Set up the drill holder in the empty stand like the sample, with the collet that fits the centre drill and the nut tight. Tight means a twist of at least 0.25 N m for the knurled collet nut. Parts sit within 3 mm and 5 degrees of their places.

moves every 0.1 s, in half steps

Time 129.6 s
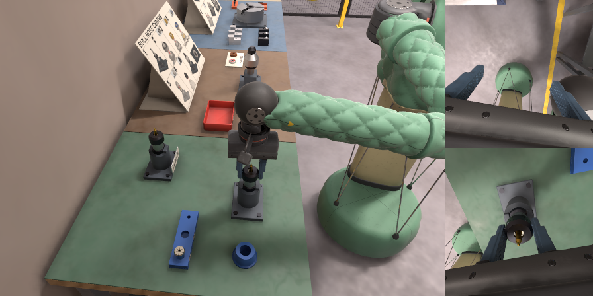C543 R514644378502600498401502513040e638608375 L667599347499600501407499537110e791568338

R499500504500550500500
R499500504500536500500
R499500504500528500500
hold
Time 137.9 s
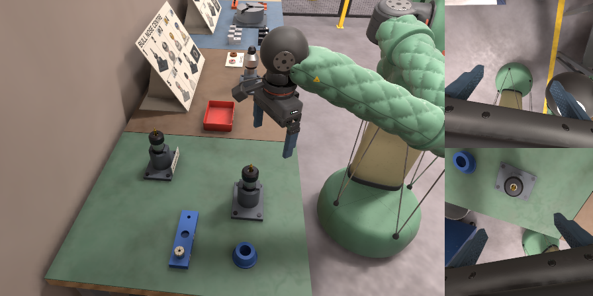C543 R527619384500600497454503589110e640615376 L667599347499600501407499537110e791568338

hold
hold
hold
hold
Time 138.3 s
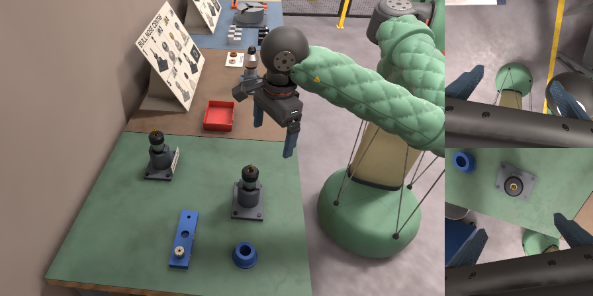C543 R527619384500600497454502589110e640615376 L667599347499600501407499537110e791568338

hold
hold
hold
hold
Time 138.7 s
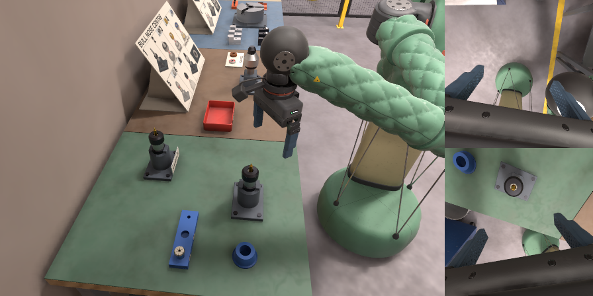C543 R527619384500600497454502589110e640615376 L667599347499600501407499537110e791568338

done
